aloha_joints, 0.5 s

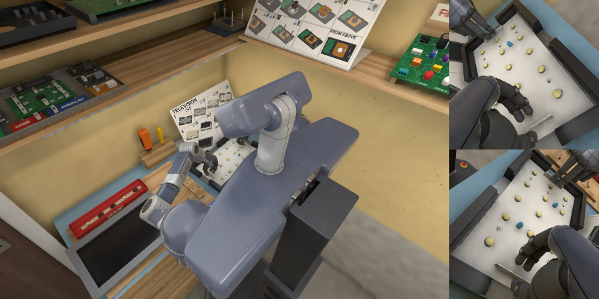R joints 60 68 -83 40 97 -91 -115, 465 -457 864, -2 -13 -99, -6 99 -13, 19, tips 15 30 124, 24 65 125, 6 64 125, -10 41 60, -22 41 54. L joints -9 53 -64 59 62 -64 -31, 444 -166 864, -4 11 -99, -5 99 11, 20, tips 15 -29 124, 24 -65 125, 5 -64 125, -10 -42 60, -21 -40 54. Torso joints 636. Base. Camera -152 334 1828, 49 -50 -72, -72 -70 -1
[-0.157, 0.931, -1.109, 1.032, 1.091, -1.115, -0.541, 0.21, 0.015, -0.029, 0.124, 0.024, -0.065, 0.125, 0.005, -0.064, 0.125, -0.010, -0.042, 0.060, -0.021, -0.040, 0.054, 1.045, 1.190, -1.445, 0.697, 1.692, -1.588, -2.000, 0.20, 0.015, 0.030, 0.124, 0.024, 0.065, 0.125, 0.006, 0.064, 0.125, -0.010, 0.041, 0.060, -0.022, 0.041, 0.054, 0.636, 0.000, 0.000, 0.000]

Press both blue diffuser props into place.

[-0.419, 1.088, -1.037, 0.673, 1.166, -1.040, -0.608, 0.03, 0.015, -0.038, 0.124, 0.024, -0.057, 0.125, 0.007, -0.056, 0.125, -0.010, -0.040, 0.066, -0.021, -0.039, 0.059, 1.202, 1.151, -1.516, 1.095, 1.689, -1.529, -1.770, 0.04, 0.015, 0.038, 0.123, 0.024, 0.058, 0.125, 0.006, 0.057, 0.125, -0.010, 0.040, 0.066, -0.021, 0.039, 0.059, 0.635, 0.000, 0.000, 0.000]
